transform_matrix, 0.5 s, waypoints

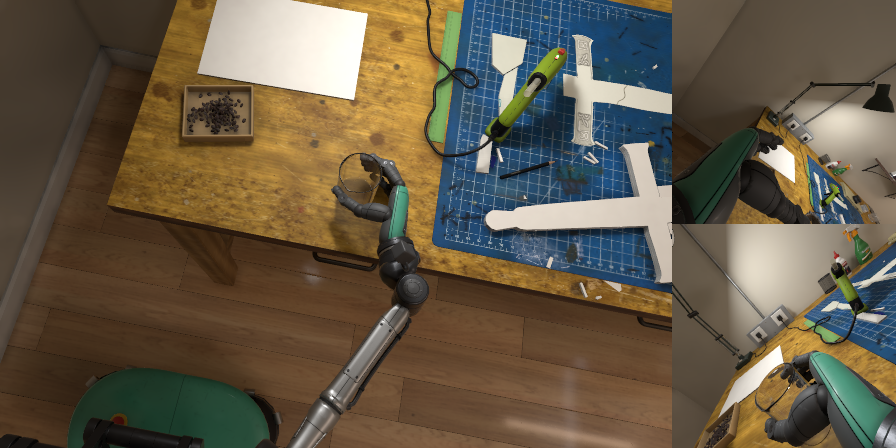R 616 -338 65, 48 85 -22, 87 -49 2, 59, tips 16 10 124, 21 84 125, 4 85 125, -13 87 121, -28 85 109. L 498 118 337, 34 -93 -12, -92 -35 18, 96, tips 15 12 123, 21 -106 124, 4 -106 125, -13 -107 122, -28 -104 102. Camera 283 -316 848, 30 -1 -95, 18 -98 7
right matrix: 0.095 0.872 0.479 0.616 0.204 -0.488 0.849 -0.338 0.974 0.017 -0.224 0.065; gripper: 0.059; thumb: 0.016 0.010 0.124; index: 0.021 0.084 0.125; middle: 0.004 0.085 0.125; ring: -0.013 0.087 0.121; little: -0.028 0.085 0.109
left matrix: 0.212 -0.918 0.336 0.498 -0.053 -0.354 -0.934 0.118 0.976 0.180 -0.124 0.337; gripper: 0.096; thumb: 0.015 0.012 0.123; index: 0.021 -0.106 0.124; middle: 0.004 -0.106 0.125; ring: -0.013 -0.107 0.122; little: -0.028 -0.104 0.102

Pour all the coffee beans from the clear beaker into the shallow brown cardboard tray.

right matrix: 0.098 0.873 0.478 0.616 0.203 -0.487 0.849 -0.337 0.974 0.014 -0.225 0.064; gripper: 0.074; thumb: 0.016 -0.001 0.124; index: 0.021 0.094 0.125; middle: 0.004 0.095 0.125; ring: -0.013 0.097 0.121; little: -0.028 0.093 0.108
